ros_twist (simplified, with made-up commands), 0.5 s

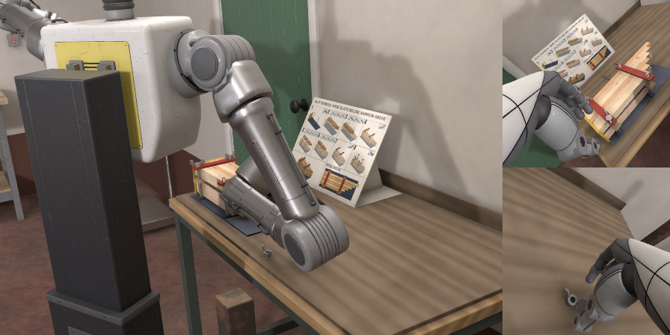R 324 -262 62, 0 0 -100, 53 -85 0, 16, tips 16 28 122, 18 74 124, 7 47 80, -11 44 72. L 521 339 314, -7 -7 -99, -66 75 0, 40, tips 14 -23 135, 24 -79 136, 6 -79 135, -11 -79 132. Base. Camera -868 -929 716, 79 54 -31, 54 -84 -8

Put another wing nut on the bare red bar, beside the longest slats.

right_twist: {linear: {x: -0.002, y: 0.001, z: -0.030}, angular: {x: 0.00, y: 0.00, z: -0.17}}
right_gripper: {position: 0.016}
right_thumb: {thumb_x: 0.000, thumb_y: 0.000, thumb_z: 0.000}
right_index: {index_x: 0.000, index_y: 0.000, index_z: 0.000}
right_middle: {middle_x: 0.000, middle_y: 0.000, middle_z: 0.000}
right_ring: {ring_x: 0.000, ring_y: 0.000, ring_z: 0.000}
left_twist: {linear: {x: 0.000, y: 0.000, z: 0.000}, angular: {x: 0.00, y: 0.00, z: 0.00}}
left_gripper: {position: 0.040}
left_thumb: {thumb_x: 0.000, thumb_y: 0.000, thumb_z: 0.000}
left_index: {index_x: 0.000, index_y: 0.000, index_z: 0.000}
left_middle: {middle_x: 0.000, middle_y: 0.000, middle_z: 0.000}
left_ring: {ring_x: 0.000, ring_y: 0.000, ring_z: 0.000}
cmd_vel: {linear: {x: 0.000, y: 0.000}, angular: {z: 0.000}}
